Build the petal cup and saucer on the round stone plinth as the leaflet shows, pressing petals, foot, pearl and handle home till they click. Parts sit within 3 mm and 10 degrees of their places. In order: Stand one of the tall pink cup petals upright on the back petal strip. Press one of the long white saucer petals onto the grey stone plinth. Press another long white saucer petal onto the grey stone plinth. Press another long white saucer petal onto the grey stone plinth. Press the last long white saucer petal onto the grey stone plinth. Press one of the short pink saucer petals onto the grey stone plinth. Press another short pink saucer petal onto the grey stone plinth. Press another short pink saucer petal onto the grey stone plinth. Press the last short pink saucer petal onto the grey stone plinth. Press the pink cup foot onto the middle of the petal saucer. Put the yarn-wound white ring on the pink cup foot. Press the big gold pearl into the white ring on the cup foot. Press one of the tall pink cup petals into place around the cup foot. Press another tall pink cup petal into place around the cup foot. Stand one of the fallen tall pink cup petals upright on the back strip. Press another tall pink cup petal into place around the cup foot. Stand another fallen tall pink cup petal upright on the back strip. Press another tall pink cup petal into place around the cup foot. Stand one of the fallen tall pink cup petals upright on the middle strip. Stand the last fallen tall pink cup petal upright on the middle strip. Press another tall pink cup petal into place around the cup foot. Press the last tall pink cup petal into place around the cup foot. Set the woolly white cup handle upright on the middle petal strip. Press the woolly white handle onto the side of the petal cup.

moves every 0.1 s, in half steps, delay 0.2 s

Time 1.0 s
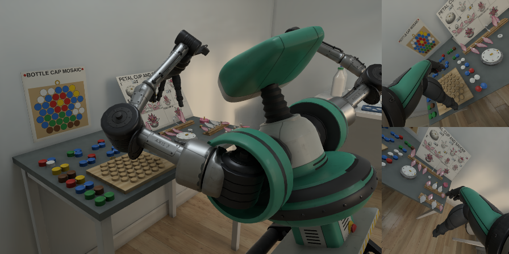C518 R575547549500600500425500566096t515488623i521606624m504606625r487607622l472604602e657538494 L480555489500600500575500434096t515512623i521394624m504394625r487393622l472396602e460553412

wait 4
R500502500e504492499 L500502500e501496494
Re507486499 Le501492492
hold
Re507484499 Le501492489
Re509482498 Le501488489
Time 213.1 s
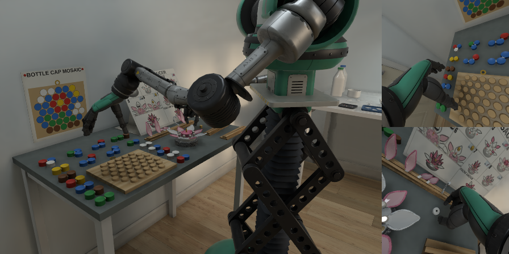C518 R501604585500600499425500566020t515522624i515571625m506544574r490540566l478539560e603539556 L433575467501600500600499500096t515512623i521394624m504394625r487393622l472396602e513533402

hold
R497504497
R496508495
R496510495
R497510497
R497510497
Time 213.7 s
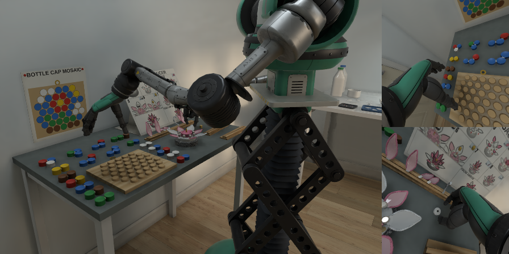C518 R500605584499600499425500566020t515522624i515571625m506544574r490540566l478539560e602540555 L433575467501600500600499500096t515512623i521394624m504394625r487393622l472396602e513533402

R499512498
R499512498
R499512498
R499510498
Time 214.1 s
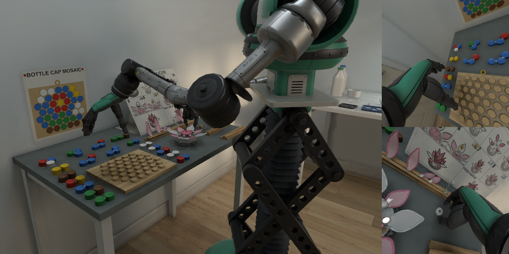C518 R500608584500600499425500566020t515522624i515571625m506544574r490540566l478539560e601540555 L433575467501600500600499500096t515512623i521394624m504394625r487393622l472396602e513533402

R500510500
R500512500
R500512500
R500512500
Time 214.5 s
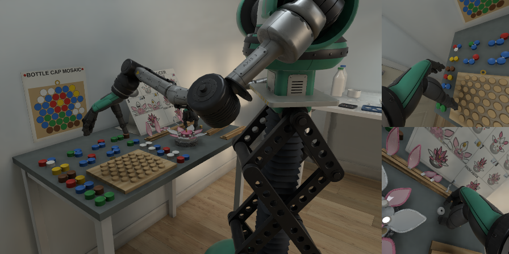C518 R500610584499600499425500566020t515522624i515571625m506544574r490540566l478539560e600541554 L433575467501600500600499500096t515512623i521394624m504394625r487393622l472396602e513533402

R500510500
hold
R500500500
hold
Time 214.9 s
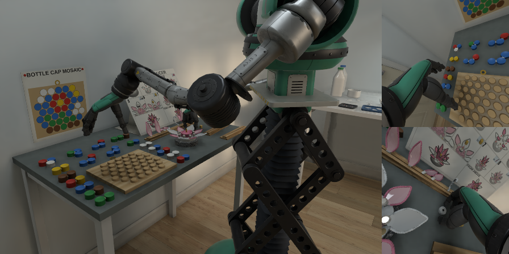C518 R500612584500600499425500566020t515522624i515571625m506544574r490540566l478539560e600542554 L433575467501600500600499500096t515512623i521394624m504394625r487393622l472396602e513533402

hold
hold
Rt500501500
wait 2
Rt500505500i500496500
hold
R500496500i500495500
R502492499t500504500i500495500
R500486500t500504500i500495500
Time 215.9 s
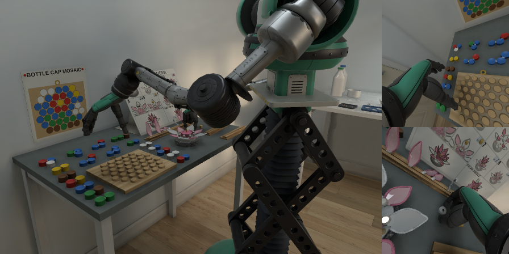C518 R500612584500600499425500566014t515526624i515568625m506544574r490540566l478539560e600542554 L433575467501600500600499500096t515512623i521394624m504394625r487393622l472396602e513533402

R500484500i500495500
R500486500t500504500i500495500
R500490500t500504500i500495500
Ri501495500
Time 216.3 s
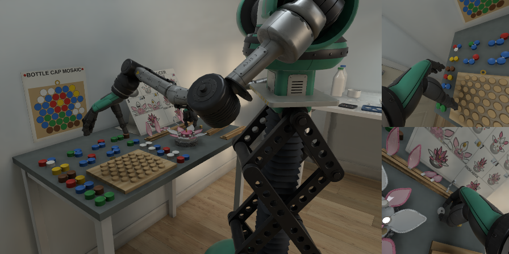C518 R500609583500600499425500566006t515531624i515561626m506544574r490540566l478539560e601541554 L433575467501600500600499500096t515512623i521394624m504394625r487393622l472396602e513533402

Rt500504500i501495500
Rt500504500i501495500
Rt500504500i500495500
Rt500504500i501495500
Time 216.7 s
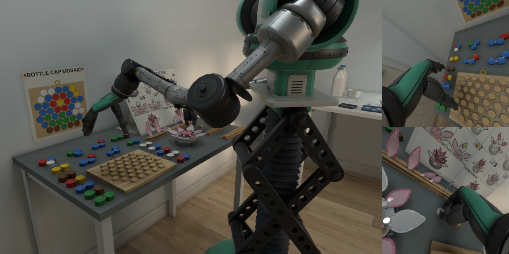C518 R500608583500600499425500566000t515536624i516555626m506544574r490540566l478539560e601541554 L433575467501600500600499500096t515512623i521394624m504394625r487393622l472396602e513533402

Rt499500500i500498500
R503492503t500494500i499509499
R505484503t500487500i498515499
R507478505502500499500t500486500i498517499
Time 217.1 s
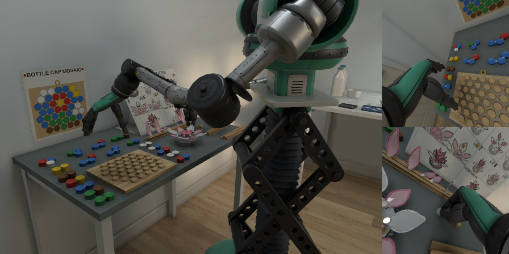C518 R500608584499600499425500566000t515536624i517553626m506544574r490540566l478539560e601541554 L433575467501600500600499500096t515512623i521394624m504394625r487393622l472396602e513533402

R507478505i499513500
R505482506
hold
hold
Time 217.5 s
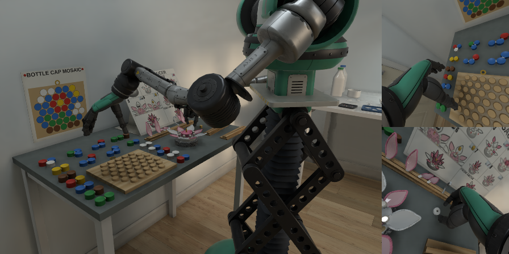C518 R501604585500600500425500566019t515523624i515570625m506544574r490540566l478539560e602539555 L433575467501600500600499500096t515512623i521394624m504394625r487393622l472396602e513533402

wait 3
R499502498
R497506497
R496508495
R495510494
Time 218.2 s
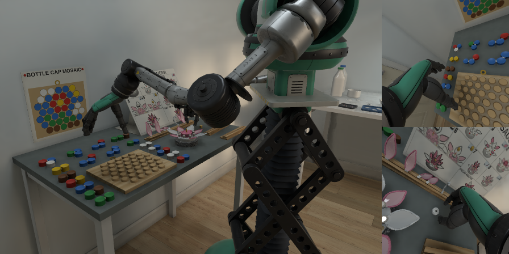C518 R501604585500600500425500566020t515522624i515571625m506544574r490540566l478539560e602539555 L433575467501600500600499500096t515512623i521394624m504394625r487393622l472396602e513533402

R496510495
R497510497
R500510497
R500512497
